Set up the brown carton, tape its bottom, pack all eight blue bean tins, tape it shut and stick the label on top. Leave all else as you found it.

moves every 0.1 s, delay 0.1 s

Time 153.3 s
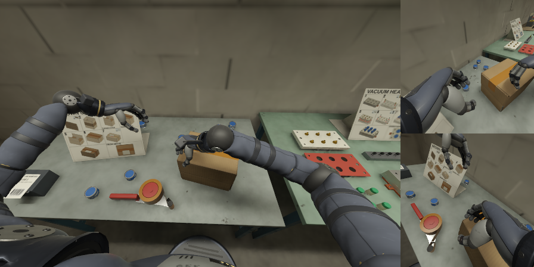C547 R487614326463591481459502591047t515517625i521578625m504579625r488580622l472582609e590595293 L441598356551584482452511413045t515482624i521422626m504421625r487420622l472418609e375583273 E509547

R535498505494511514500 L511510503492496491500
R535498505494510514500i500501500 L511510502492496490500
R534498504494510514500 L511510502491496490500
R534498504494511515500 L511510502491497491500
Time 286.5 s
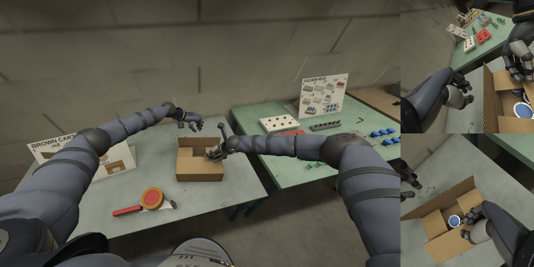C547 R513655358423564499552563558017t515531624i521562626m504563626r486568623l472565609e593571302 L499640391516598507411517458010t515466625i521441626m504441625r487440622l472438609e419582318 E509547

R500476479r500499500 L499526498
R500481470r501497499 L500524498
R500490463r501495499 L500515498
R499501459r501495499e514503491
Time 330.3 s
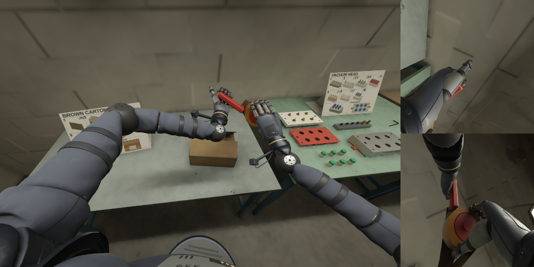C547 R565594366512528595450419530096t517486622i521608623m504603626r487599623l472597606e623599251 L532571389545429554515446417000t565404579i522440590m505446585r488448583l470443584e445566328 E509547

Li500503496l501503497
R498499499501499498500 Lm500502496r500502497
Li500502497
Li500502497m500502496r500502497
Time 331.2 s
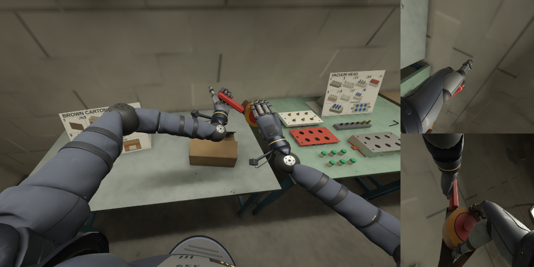C547 R564594366512528595450418530096t516486622i521608623m504603626r487599623l472597606e623600251 L532571389545429554515446417000t566404579i522445586m505449582r488451580l471446582e446567328 E509547

hold
Li500502497
Li500502497r500501497l500501499
Lm500502496
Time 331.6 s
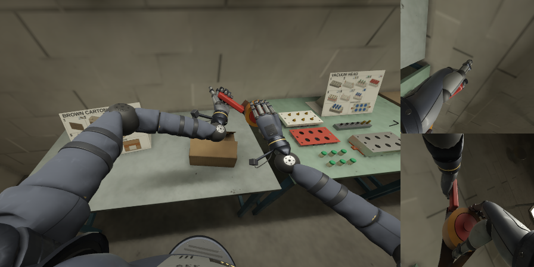C547 R564594366512528595450418530096t516486622i521608623m504603626r487599623l472597606e623600251 L532571389544429554515446417000t566404579i522447585m505450582r488452580l471446582e446567328 E509547

Li500502496
Lr500501497l500501499
Lm500501496
Li500502496m500501496
Lr500501497l500501499
Rt491555500i499485504
Li500502496
R499499500t496548503i499487504m502482500r502495500 Lr500501497l500501499
Rt495522504i500494502m501491500r501498500
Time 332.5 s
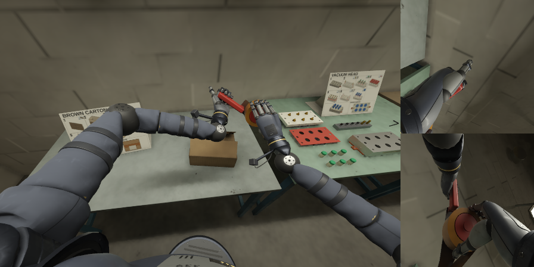C547 R564594366512528595451418530096t515486622i521608623m504603626r487599623l472597606e623600251 L532571389544429554516446417000t566404579i522449583m505451581r488452579l470447581e446567328 E509547

Rt500499500i500501500m500501500r500501500
Rt499499499i500502499m500502500r500502500l500502499 Li500502496r500501497l500501499
Rt499499499i500505498m500504499r500503500l500503499 Lm500501496r500501497l500501499
R499499499t500500499i500507496m500505498r500504499l500504498 Lt498500500i500501497m500501496r500501497l500501499
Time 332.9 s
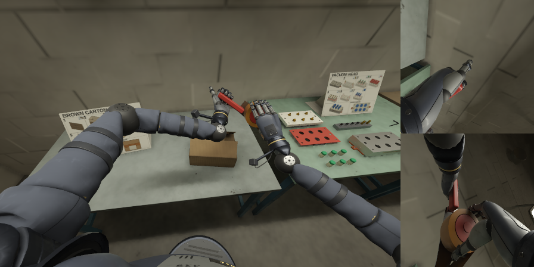C547 R564594366511527596449419529096t516481621i521607624m504603626r487600623l472597606e623600251 L532571389545429554515446417000t566404579i522450581m505452579r488453577l470448580e446566328 E509547

Rt500493496i500514492m500511494r500514494l500510494 Lt497499500i500501497m500500497l501502498
Rt502487492i500515489m500517489r501518490l499520485 Lt496498500i500501497m500500497l501502497
Rt499489493i500512491r501514492 Lt494497499i500501497m500500497r500500497
Rt501493495i500506493m500509493r500509494 Li500501496m500501496r500501497
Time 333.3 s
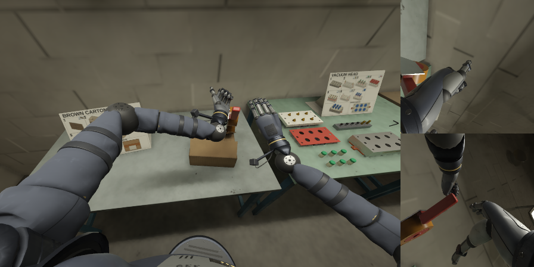C547 R564594366511527596448419528096t516476617i521619618m504615620r487613618l472608600e623599251 L532571389546430554516446417000t562403579i522452577m505452575r488454574l471450578e445566328 E509547

R500500500t498497498i500502498r500507495l499506494 L500500500r500501497l500501499
Lt497499499i500501497m500500496r500501497l500501499
Rt499500499 Lt497499500i500501497m500500496r500500497l500501499
Li500501497r500500497l500501499
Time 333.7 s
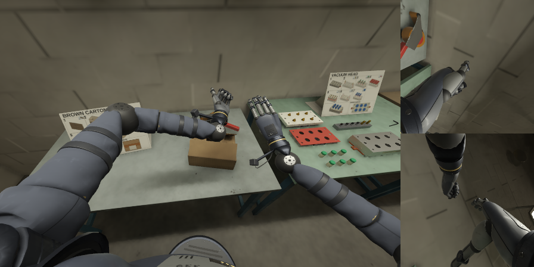C547 R564594366511527596448419529096t515469613i521624612m504624613r488624610l471619590e623599251 L532571389546430555515446417000t557401578i522453573m505453571r488455571l471451576e445566328 E509547

Rl500501499 Li500500497m500500497r500500497l500501498
Lt499500500i500500497m500500497r500500497
Li500500497m500500497r500500497
Li500500497m500500497r500500497l500501498
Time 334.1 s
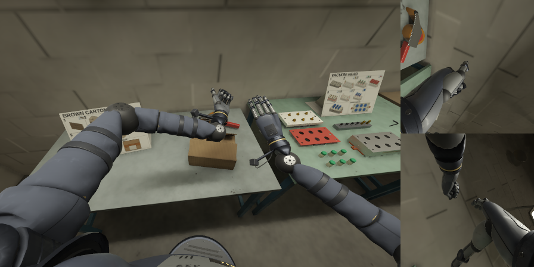C547 R564594366511527596448419529096t515469612i521624613m504624613r488625610l471620589e623599252 L532571389546430555515446417000t555400578i522453569m505453566r488455567l471452574e445566328 E509547

Li501500497m500500497r500500497
Li501500497m500499497r500500497
Li500500497m500499497r500500497l500501498
Li500500497m500499497
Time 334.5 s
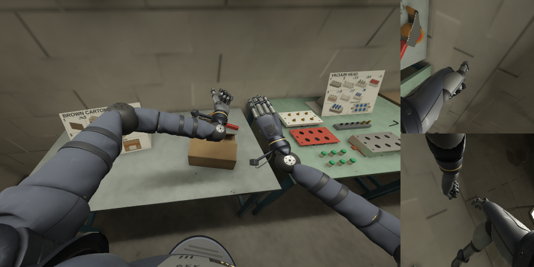C547 R564594366511527596448419529096t515469612i521624613m504624613r488625610l471620589e623599252 L532571389546430555515446417000t554400578i523453565m505452562r488455563l471453573e445566328 E509547

Li500500497m500499497r500500498
Li500500497m500499497r500500498l500501498
R501499499 Li500499497m500499497r500500498
R504498496497499500500 Li500499497m500499497r500499498
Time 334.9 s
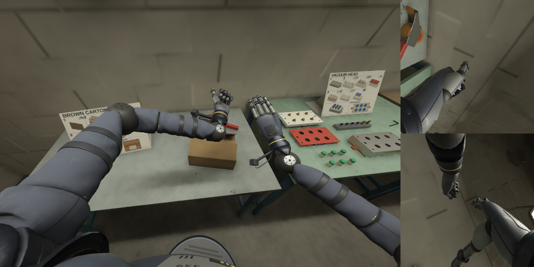C547 R564594366511527596448419529096t515469612i521624613m504624613r488625610l471620589e623599251 L532571389546430555515446417000t554400578i523453562m505452560r488455560l471454571e445566328 E509547

R508498491492499501500 Lm500499497r500499498l500501498
R513496486488498502500 Li500499498m500499497r500499498
R518495482485497502500 Li500499497m500499497r499499498
R519494480483497501500 Lm500499497r499499498l500500498
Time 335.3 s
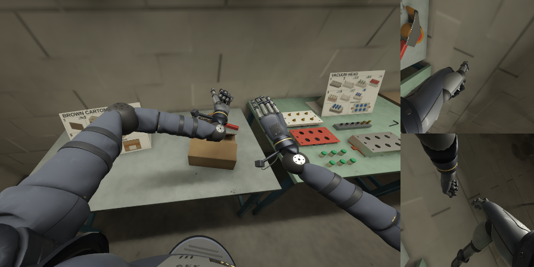C547 R568593363509537593449422536096t515469612i521624613m504624613r488625609l471620589e629593249 L532571389546430555515446417000t554400578i523453559m505454558r488454558l471455568e445566328 E509547

R519494479483497501500 Lm500499497r500499498
R519495480482497502500 Li500499497m500499497r500499497
R519496480482497502500 Lm500499497l500500499
R519495481483497502500 Lm500499497l500500499
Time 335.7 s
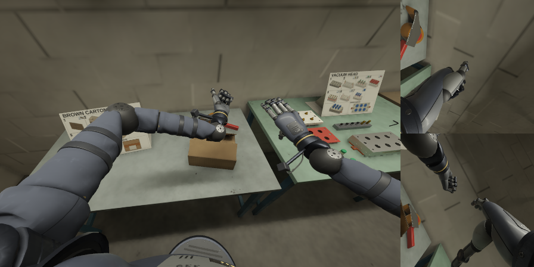C547 R576592354504559581448432552096t515469612i521624613m504624613r488625609l471620589e638573241 L532571389546430555515446417000t554400578i523453557m505455556r488455557l471455566e445566328 E509547

R518495482484497502500 Li501498499r500499497l500500499
R517496484485497502500 Ll500500499
R515497485486498502500 Ll500500499
R514497486487498502500 Lr500499497l500500499
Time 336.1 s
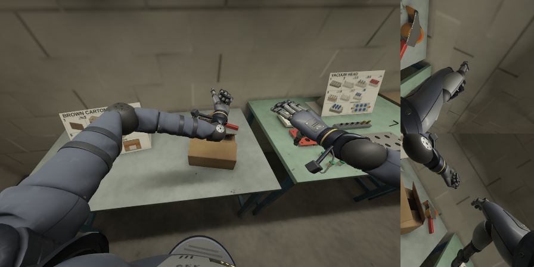C547 R583591345500576565447445564096t515469612i521624613m504624613r488625609l471620589e641559233 L532571389546430555515446417000t554400578i523454556m505455554r488455555l471455565e445566328 E509547

R515497486487498502500 Ll500500499
R515497485486497502500 Ll500500499
R516497483484497502500 Lr500499497l500500499
R517496482483497502500 Ll500500499
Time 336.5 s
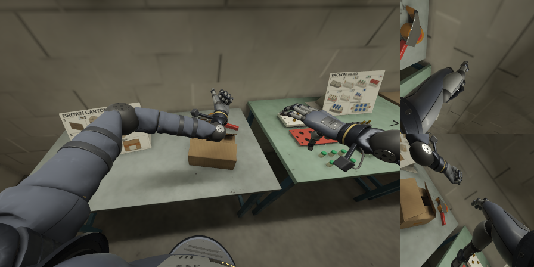C547 R590590339496587549447457573096t515469612i521624613m504624613r488625609l471620589e641554227 L532571389546430555515446417000t554400578i523454556m505455553r488456553l471455564e445566328 E509547

R518496481483496502500 Ll500500499
R518496481483496502500 Lr499499498l500500499
R516497484485497502500 Lr499499498l500500499
R512497488488498501500 Lr500499498l500500499
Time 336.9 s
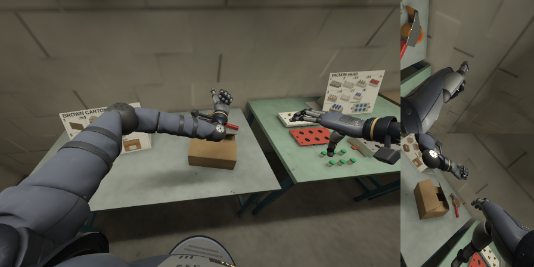C547 R598589330491596526444474579096t515469612i521624613m504624613r488625609l471620589e641553224 L532571389546430555515446417000t554400578i523454556m505455553r488457551l471455563e445566328 E509547

R507498493492499500500 Lr500499498l500500499
R502499497 Lr500499498l500500499
Lr500499498l500500499
Lr500499498l500500499
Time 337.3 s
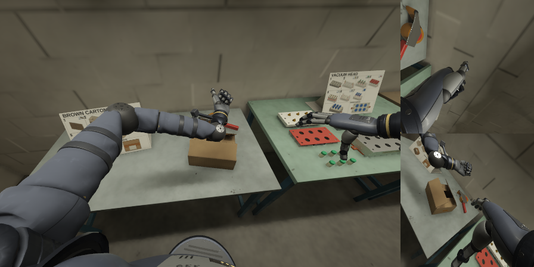C547 R601588326490599514442483580096t515469612i521624613m504624613r488625609l471620589e641553225 L532571389546430555515446417000t554400578i523454556m505455553r488457550l471455561e445566328 E509547

Lr500499498l500500499
Lr500499498l500500499
Lr500498498l500500499
R500500501 Ll500500499
Lr500498498l500500499
Ll500500499
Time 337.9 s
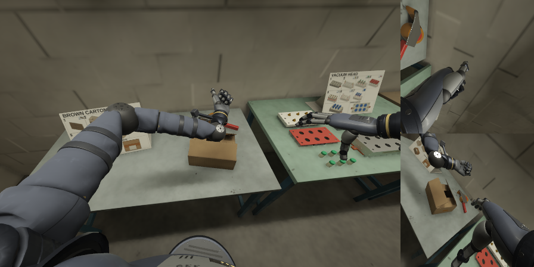C547 R601588326490599514443483580096t515469612i521624613m504624613r488625609l471620589e641553225 L532571389546430555515446417000t554400578i523454556m505455553r488458547l471455560e445566328 E509547

Ll500500499
Ll500500499
Ll500500499
L498500501499500499500l500500499
L495502503496499497500l500500499
L491505505493498493500l500500499
